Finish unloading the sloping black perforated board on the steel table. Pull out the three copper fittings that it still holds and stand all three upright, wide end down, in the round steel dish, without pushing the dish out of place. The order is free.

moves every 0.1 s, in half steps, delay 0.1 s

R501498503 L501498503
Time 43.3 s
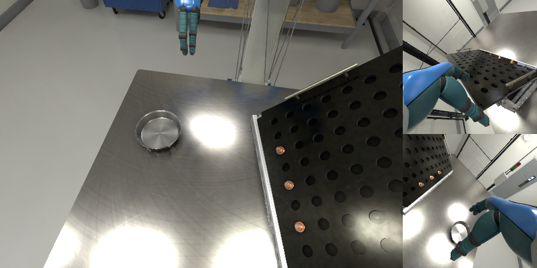C559 R492584374500600500485500401096t515488623i524605624m506606625e450572459 L612568358500600500516500599096t515512623i521394624m504394625e686552414

hold
Ri501500500
Ri502500500m501500500
Rm502500500
Rm502500500
hold
Ri501500500
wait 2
B502500505
B506499517
B511498532
B516497547
B520497559
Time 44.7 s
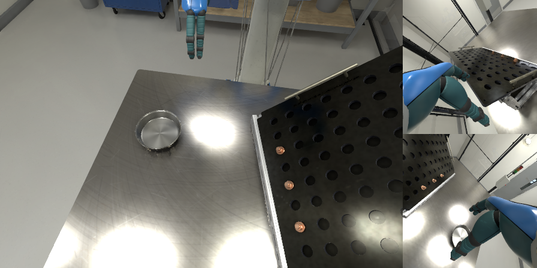C559 R499583366500600500491500400096t515488623i524605624m506606625e453572443 L620568358500600500509500600096t515512623i521394624m504394625e692552420

B523497567
R504496501 L504498501 B524496572
B523496570
B522497565
B519498554
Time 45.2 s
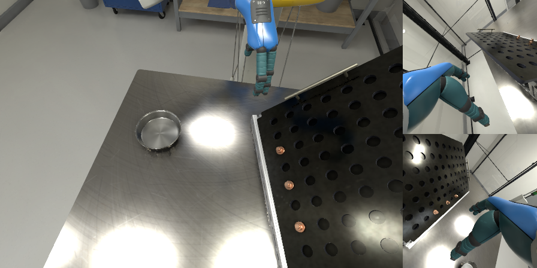C559 R532584338500600501515501401096t515488623i524605624m506606625e469572403 L652568359500600500485500599096t515512623i521394624m504394625e707552438

B514498541
B508498526
hold
hold
hold
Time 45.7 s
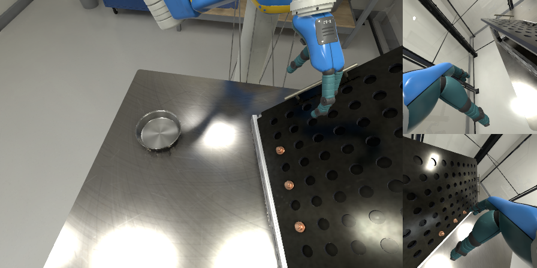C559 R549583329500600501526501403096t515488623i524605624m506606625e476572390 L666568362500600500474500597096t515512623i521394624m504394625e711552445

hold
hold
hold
hold
hold
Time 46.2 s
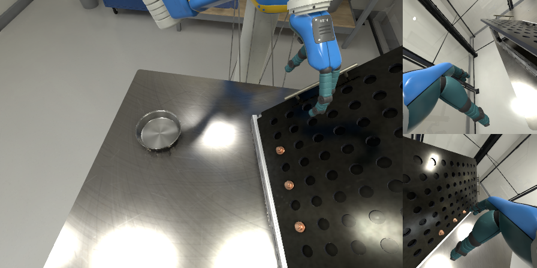C559 R548584329500600500526500403096t515488623i524605624m506606625e476572390 L665568362500600500475500597096t515512623i521394624m504394625e710552444

hold
hold
hold
R498508499501502498500t500509501i500487501m500491500
R496518499500504494500t500511501i500485501m500488500
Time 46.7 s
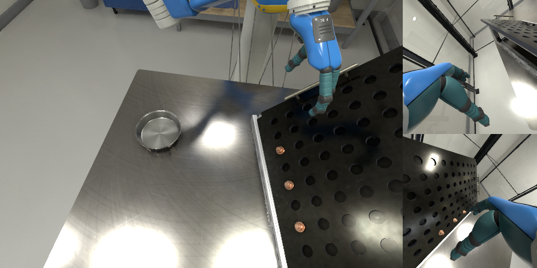C559 R548584329500600500525500403096t515490624i524603625m506605625e476572390 L665568363500600500475500597096t515512623i521394624m504394625e710552444

R492530497500506489500t500513501i500487500m500488500
R489536496501510485500t500512500i500489500m500488500
R489540494502512484500t500512500i500488500m500488500
R489540494501512479500t500512500i500488500m500488500
R489540494501512479500t500512500i500488500m500488500
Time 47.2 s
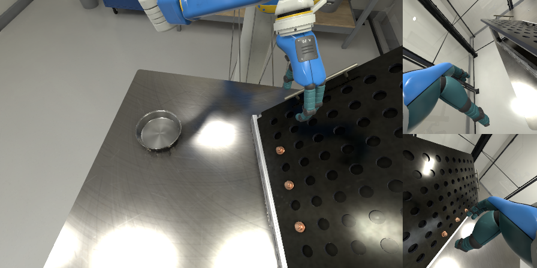C559 R547593328513599501517499402059t515509624i524580625m506585625e472578396 L665568363500600500475500597096t515512623i521394624m504394625e710552444

R489540494501514479500t500511500i500488500m500488500
R491536495501514479500t500510500i500488500m500488500e493538525
R491536497501514479500t500509500i500494500m500488500e495540526
R491534497501514479500t500509500i500496500m500495500
R491532495501514479500t500503500m500495500
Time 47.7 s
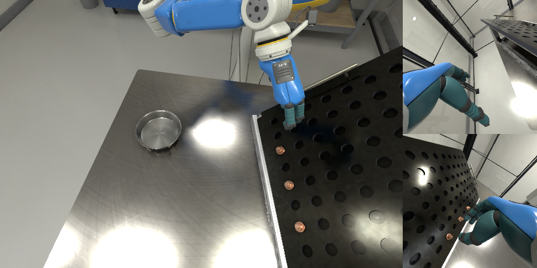C559 R545603326530595500505498400029t515524625i524567626m506567626e470587403 L665568363500600500475500597096t515512623i521394624m504394625e710552444

R493532495501514479500t500504500
R492534497501514479500t500502499i500498499m500497499
R491534497501512479500t500507498i499496499m500496498
R491536497501512479500t500502500i499500500m501500500
R491536495501514479500i500501501m500501501
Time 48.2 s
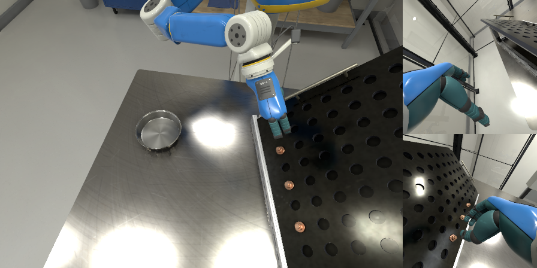C559 R544611324547588497494500400018t515530623i523563625m506563624e468595410 L665568363500600500475500597096t515512623i521394624m504394625e710552444

R493538495501514481500t500498501m500502501
R493540495501514481500e509542529
R491542495501514479500e511542529
R491542495502512482500e511540528
R491540495501510485500
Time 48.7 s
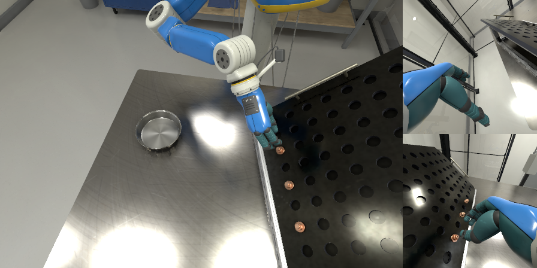C559 R542622322561579492483503402022t515528624i524565626m506565625e470604417 L665568363500600500475500597096t515512623i521394624m504394625e710552444

R492530497500508489500
R494522498501506492500
R498512499499502496500
hold
hold
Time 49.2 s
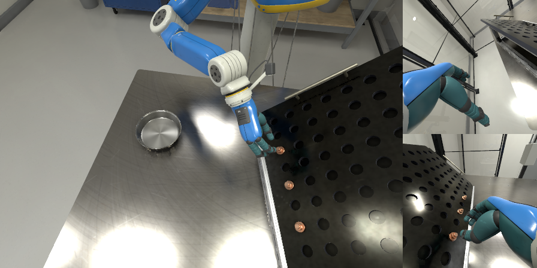C559 R541627321565575490479505402022t515528624i524565626m506565625e471608420 L665568363500600500475500597096t515512623i521394624m504394625e710552444

hold
hold
R501496504
R501494504
R501492504
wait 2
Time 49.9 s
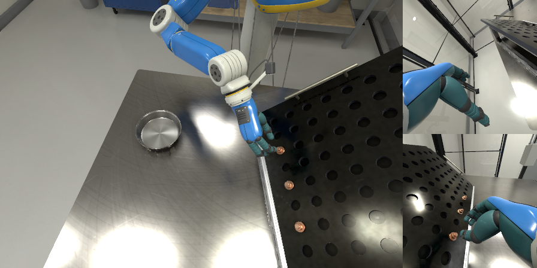C559 R541627321565576490479505402022t515528624i524565626m506565625e471607420 L665568363500600500475500597096t515512623i521394624m504394625e710552444

hold
R511512504
R524528504
R538544505
R543548505
R539542504
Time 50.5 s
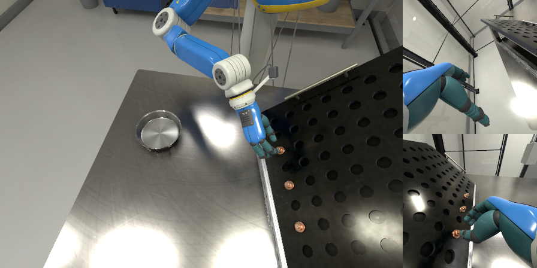C559 R546633322565576490479505402022t515528624i524565626m506565625e475612420 L665568363500600500475500597096t515512623i521394624m504394625e710552444

R528530504
R516514504
hold
Rt500504500i500494499m500495500
hold
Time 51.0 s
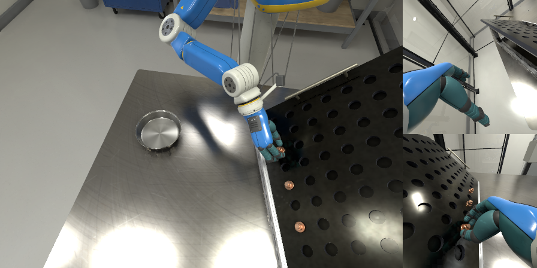C559 R550638322565575490479504402021t515530624i524565626m506565625e477614420 L664568363500600500475500597096t515512623i521394624m504394625e710552444

Ri500494500m500495500
Rt500503500i500496500m500495500
Ri500496500m500499500
Rt500503501i500495500
Rt500498500i500497500m500500499
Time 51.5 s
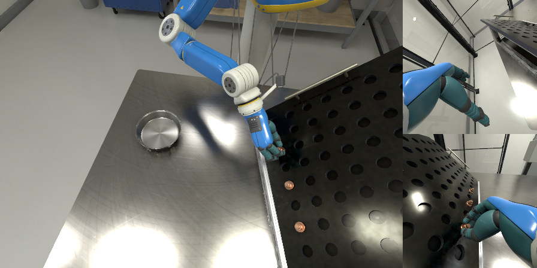C559 R550638322565575490479504402011t515533624i524557625m506561626e477614420 L664568363500600500475500597096t515512623i521394624m504394625e710552444

Rt500505498i499497499m500494498
Rt501512495i498495497m500491496
Rt502519493i498492496m499489495
Rt502518494m499491497
hold
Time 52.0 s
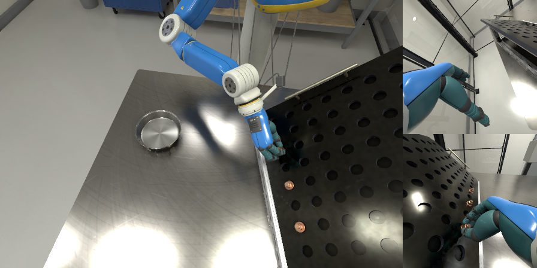C559 R551638322565575490479504402007t515535623i524555625m506558624e477614420 L665568363500600500475500597096t515512623i521394624m504394625e710552444

hold
hold
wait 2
R493494502
R480480503e490492503
R456462503501500504500
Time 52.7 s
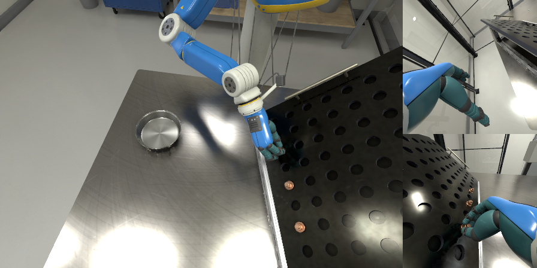C559 R549637322565576490479505402006t516535623i524555625m506558626e477613420 L665568363500600500475500597096t515512623i521394624m504394625e710552444

R433450510501500509500
R412454519500500513500
R401468528500500517500
R394482534499500521500e445450546
R395494536499500525500e452454551
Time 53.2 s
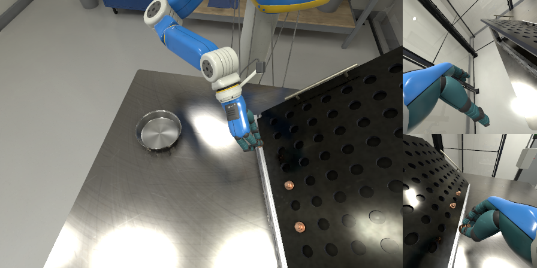C559 R528629326555583490479502402006t516536623i524555625m506559626e464602427 L665568363500600500475500597096t515512623i521394624m504394625e710552444

R396502539501500528500
R396504539500500530500
R398504540500500530500
R396504541500500530500
R398504540500500530500e476460553
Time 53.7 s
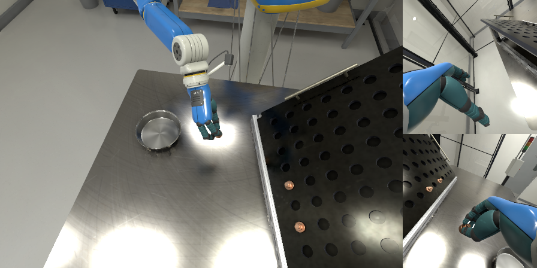C559 R501631335534594489479496402006t516536623i524555625m506559626e454589441 L665568363500600500475500597096t515512623i521394624m504394625e710552444

R398504540500500530500
R401504538498500529500t500516494m500491495
R398504540498500529500
R398508540499500525500
R398508540500500523500
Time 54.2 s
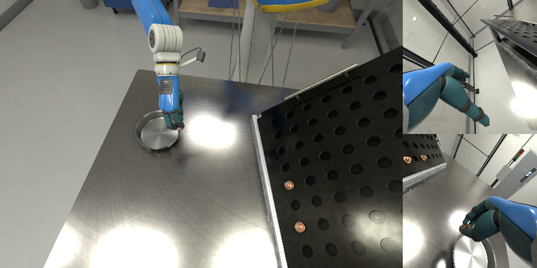C559 R475633344511599488481490402006t515536623i524555625m506559625e450580454 L665568363500600500475500597096t515512623i521394624m504394625e710552444

R403512537501500522500
R410516536500500517500e500490536
R433522527500500511500e503504527
R455524518500502506500e503508516
R479516510
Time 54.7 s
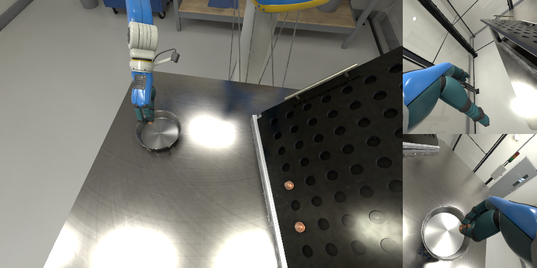C559 R455638351499599488482488402006t515536623i524555625m506559625e450578462 L665568363500600500475500597096t515512623i521394624m504394625e710552444

hold
hold
hold
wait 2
R502520501499498502500
R504542499
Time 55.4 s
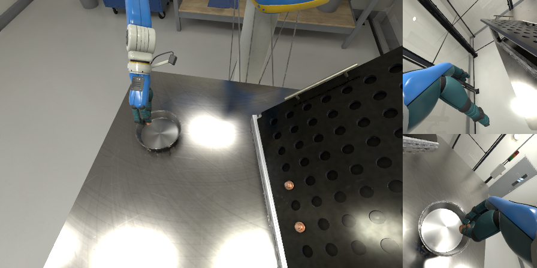C559 R454639352498599488482488402006t515536623i524555625m506559625e450579463 L665568363500600500475500597096t515512623i521394624m504394625e710552444

R504552501
R502546501
R501530503
R501514503
R501502503
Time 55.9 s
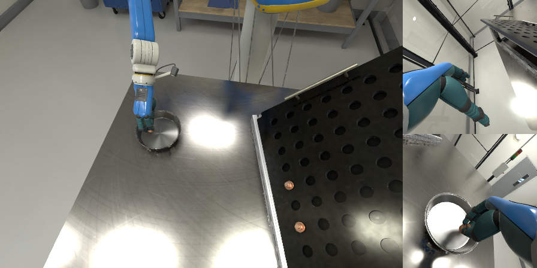C559 R454651351498599488482488402006t515536623i524555625m506559625e451585461 L664568362500600500475500597096t515512623i521394624m504394625e710552444

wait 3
Rt501508498i499497499m500495499
R501498503t500501500i500501500m500500501
Rt500498500i500502500m500502500
R501496503t500496500i500504500m500504500
Rt500496500i500504500m500505500
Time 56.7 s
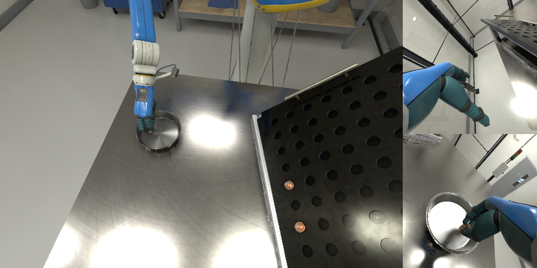C559 R454651351497599488482488402011t515533624i524557625m506561625e451585461 L665568363500600500475500597096t515512623i521394624m504394625e710552444

R499490502t500496500m500504500
R501470503t500498500i500505500
R504446499t500498500
R521426490499500496500i500504501e491470495
R540420476500500489500
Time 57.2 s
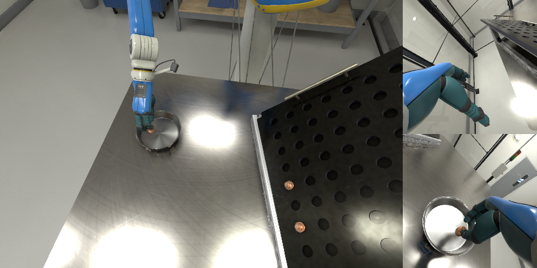C559 R455642351498599488482488402020t515529624i524564625m506565625e450580461 L665568363500600500475500597096t515512623i521394624m504394625e710552444

R567434461500500483500t501499501m501501500
R586456446501500481500i500501500
R596476441501500479500
R597486439500500477500
R596490441501500473500e515532429
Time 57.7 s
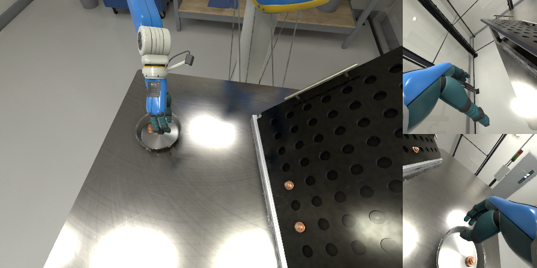C559 R476633338515598489480492402022t515528625i524565626m507566625e450580447 L665568362500600500475500597096t515512623i521394624m504394625e710552444

R596490441499500472500
R596488441499500472500
R598490440500500470500
R597490439500500470500
R596492441500500470500
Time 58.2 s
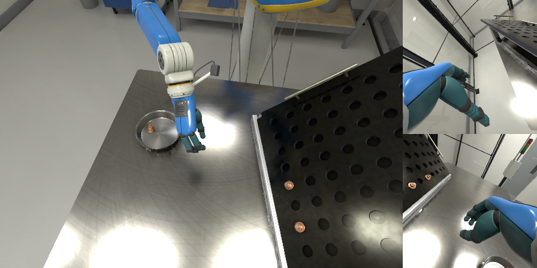C559 R500631323538592490479498402022t515528625i524565626m507566625e456589430 L665568363500600500475500597096t515512623i521394624m504394625e710552444

R597490439499500472500e551552431
R596490441499500474500
R598490440499500474500
R598490440500500477500
R595492443499500480500
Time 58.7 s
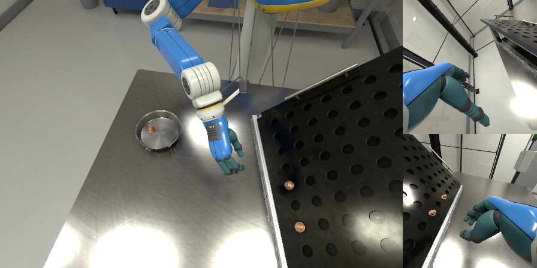C559 R525629307558581490479503402022t515528625i524565626m507566625e470600413 L665568363500600500475500597096t515512623i521394624m504394625e710552444

R593492444498500482500
R576492455
R557490467500500494500e547510459
R531494486e529508479
R512496496
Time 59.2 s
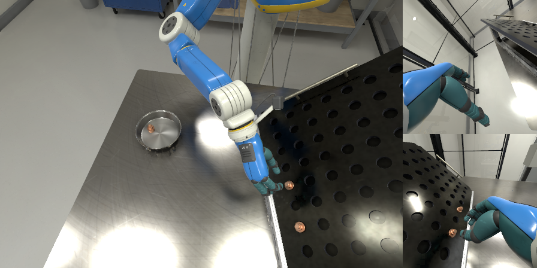C559 R543628297565576491480505402022t515528625i524565626m507566625e482603401 L665568362500600500475500597096t515512623i521394624m504394625e710552444

hold
hold
hold
hold
R509510503
R520524503498502499500
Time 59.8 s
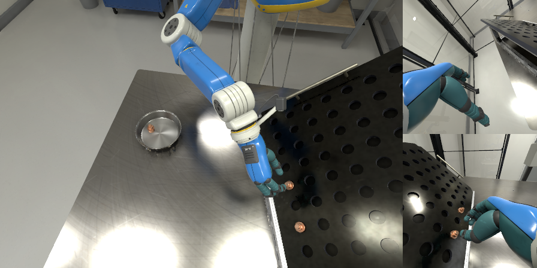C559 R543628297565576491480505402022t515528625i524565626m507566625e482604401 L665568363500600500475500597096t515512623i521394624m504394625e710552444

R533538502
R538542501
R535536502
R526528503
R512512502
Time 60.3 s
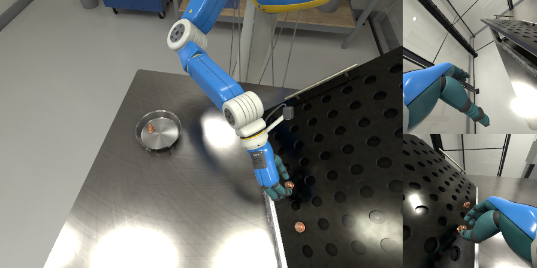C559 R550637297565575490479505402022t515528625i524565626m507566625e488608401 L665568363500600500475500597096t515512623i521394624m504394625e710552444

hold
Rt500505500i500494500m500495500
hold
Rt499505500i500494500m500495500
Rt499505500i500494500m500495500
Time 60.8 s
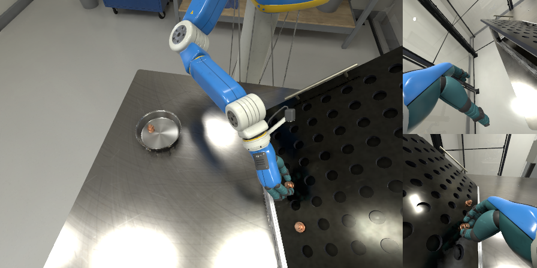C559 R551638297565575489479504402014t516532624i524561626m507562625e488608401 L665568363500600500475500597096t515512623i521394624m504394625e710552444

Ri500494500m500495500
R504502501t500499500i500499500m500495500
Rt500505498i499497498m499498498
Rt501513495i498494497m499495497
Rt502521493i498491497m499493496
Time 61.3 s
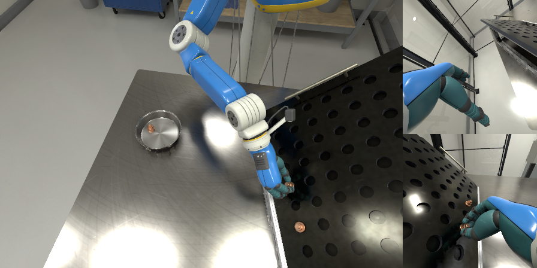C559 R551638297565575489479504402010t515533625i524557625m506558625e488608401 L665568363500600500475500597096t515512623i521394624m504394625e710552444

Rt502521493i498490497
Rt502519493m500492496
Ri498490496
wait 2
R500500500
R491488501
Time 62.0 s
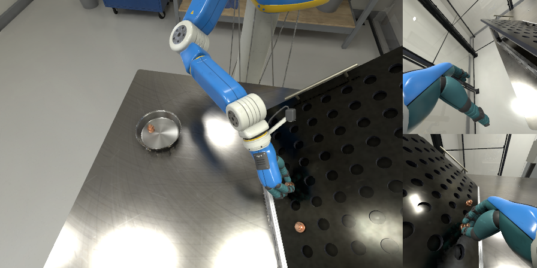C559 R551638297565575489479504402007t515536624i525556625m507558625e488608401 L665568363500600500475500597096t515512623i521394624m504394625e710552444

R478476503
R453458506499500504500e472482507
R431448515499500508500e458474515
R413452534499500515500
R405468551499500519500
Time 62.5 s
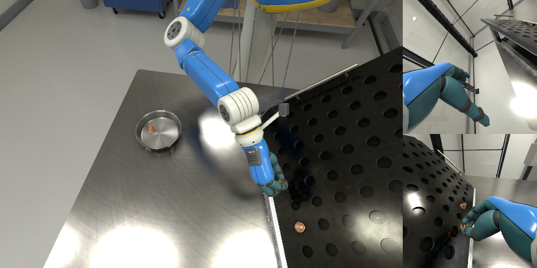C559 R541631298562578489479503402007t515536624i525556625m507558625e479604404 L665568362500600500475500597096t515512623i521394624m504394625e710552444

R403486563500500523500
R404496565500500523500
R405502568499500525500e440468565
R408504566501500528500e446466566
R410504567500500530500
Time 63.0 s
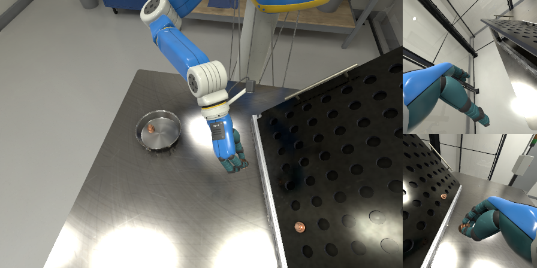C559 R516630313545588488478498402007t515536624i525556625m507558625e463595420 L665568363500600500475500597096t515512623i521394624m504394625e710552445

R410504567500500530500
R409506569500500530500
R408506571500500530500e462452569
R409506569500500530500e468456569
R407506568501500528500e474460571
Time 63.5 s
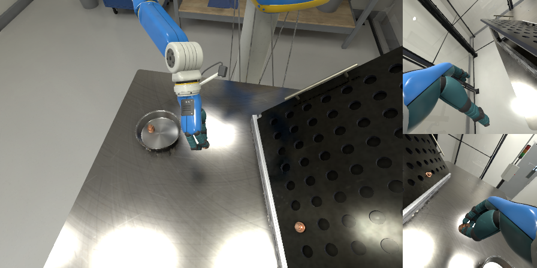C559 R493632329522597488479492403007t515536624i525556625m507558625e452583438 L665568363500600500475500597096t515512623i521394624m504394625e710552444

R408506566501500526500e480466572
R410508567500500523500
R412512566499500521500
R418516562500500517500
R438522548500500511500
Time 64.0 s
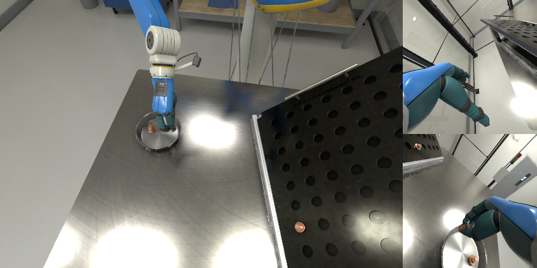C559 R469635345502599487481488403007t515536624i525556625m507558625e449576456 L665568363500600500475500597096t515512623i521394624m504394625e710552444

R459524530500500506500t503518493i497490496
R481518517
R494506506501500503500
hold
hold
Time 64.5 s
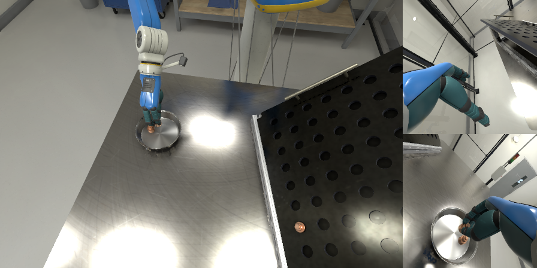C559 R461640350498599488482487402007t515536624i524557625m507558625e449577460 L665568363500600500475500597096t515512623i521394624m504394625e710552444

hold
hold
hold
R504496501
hold
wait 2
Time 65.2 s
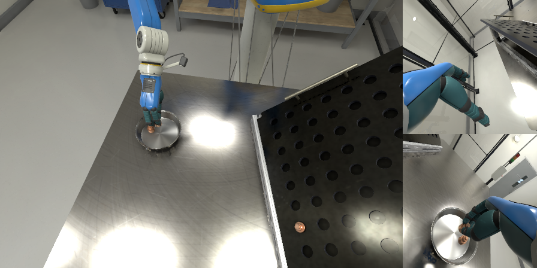C559 R462640350498599488482488402007t516536624i524557625m507558625e449577460 L665568363500600500475500597096t515512623i521394624m504394625e710552444

R501518503
R501540503
R501552503
R501546503
R501530503
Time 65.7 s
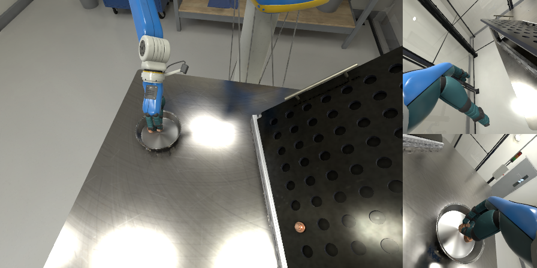C559 R462649350498599488482488402007t516536624i524557625m507558625e450582459 L665568363500600500475500597096t515512623i521394624m504394625e710552444

R503514503
hold
hold
R501500503
hold
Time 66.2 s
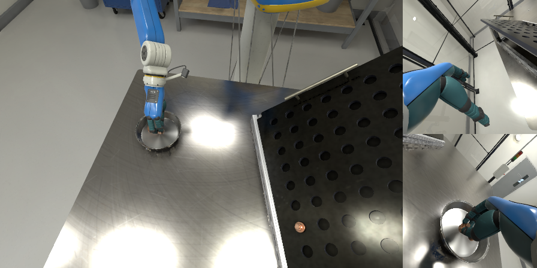C559 R462651350498599488482487402007t515536624i524557625m507558625e451583459 L665568363500600500475500597096t515512623i521394624m504394625e710552444

hold
Rt501509497i499495498m500496498
R499498502t499500500i500499500m500499500
R499496502t500498500i500502500m500502500
Rt500496500i500504500m500504500
R501494503t500494500i500508500m500507500
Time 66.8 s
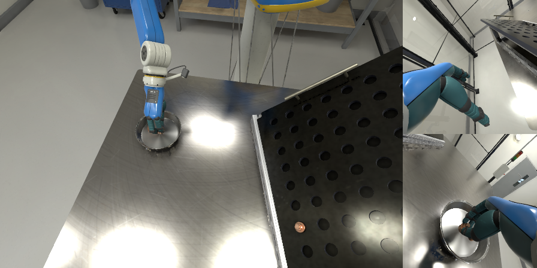C559 R462651350498599488482488402011t515534624i525559626m507560625e451583459 L665568363500600500475500597096t515512623i521394624m504394625e710552444

R501490503t500493500i500508499m500507500
R501470503t500496500i499505499m500504500
R504448501501500498500i499501500m500501500
R517426487499500496500e491466490
R532420469499500491500
